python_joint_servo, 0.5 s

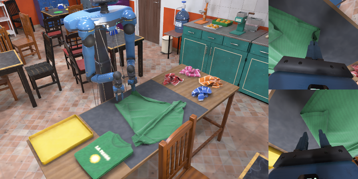R joints -19 -13 127 -5 -110 44, 348 -142 914, 9 -5 -99, 45 89 0, 38. L joints -39 -18 125 -5 -103 57, 286 71 879, 10 3 -99, -32 95 -1, 3. Torso joints 737. Base. Camera 1562 -952 1981, -65 52 -56, 65 76 -3
right.servo_j([-0.329, -0.220, 2.216, -0.080, -1.923, 0.766])
right.gripper.move(0.038)
left.servo_j([-0.683, -0.317, 2.182, -0.085, -1.802, 0.989])
left.gripper.move(0.003)
torso.move(0.737)
base.move(0.000, 0.000, 0.000)

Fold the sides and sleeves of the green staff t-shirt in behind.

right.servo_j([-0.525, -0.176, 2.076, -0.091, -1.844, 0.965])
left.servo_j([-0.444, -0.485, 2.267, -0.057, -1.698, 0.621])
left.gripper.move(0.000)
